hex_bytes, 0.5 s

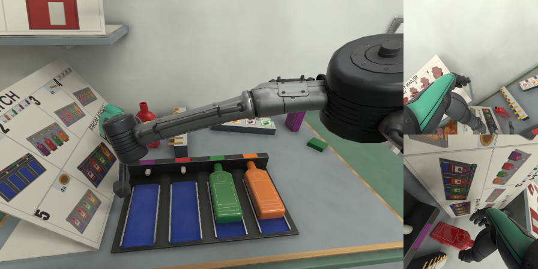R -180 291 420, 20 48 86, -97 0 23, 75, tips 15 2 124, 21 92 125, 4 92 125, -12 92 121, -28 94 108. L -129 -57 396, -2 98 22, 9 22 -97, 96, tips 15 12 123, 21 -106 124, 4 -106 125, -13 -107 122, -28 -104 102. Base. Head -6 29. Camera 426, 1 60 80, 100 -1 0

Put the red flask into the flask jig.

8C7804A928087E4802366800800800800800800800800800800800800800800800800800800800800800000800800800800800800800800800800800800800800800800800800800800
